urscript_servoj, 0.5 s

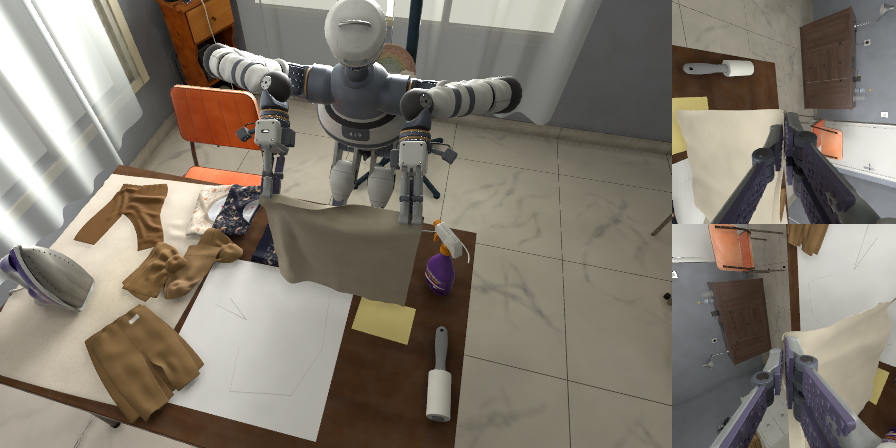R joints 153 25 78 87 -98 -64 -22, 587 -68 367, 81 14 -57, -59 7 -81, 2. L joints 157 41 73 91 -104 -74 -39, 589 243 372, 81 14 -57, 59 -8 81, 2. Torso joints 380. Camera 1167 271 1064, -59 -19 -78, -27 96 -3
servoj([2.6786, 0.4399, 1.3549, 1.5253, -1.7093, -1.1248, -0.3793]) # right
rq_move(250) # right
servoj([2.7438, 0.7131, 1.2685, 1.5954, -1.8075, -1.2839, -0.6870]) # left
rq_move(251) # left
set_torso([0.380])

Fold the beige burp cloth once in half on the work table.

servoj([2.5887, 0.4465, 1.3221, 1.5396, -1.8000, -1.0571, -0.3396]) # right
rq_move(255) # right
servoj([2.6556, 0.7172, 1.2348, 1.6178, -1.8958, -1.2148, -0.6287]) # left
rq_move(255) # left
set_torso([0.381])
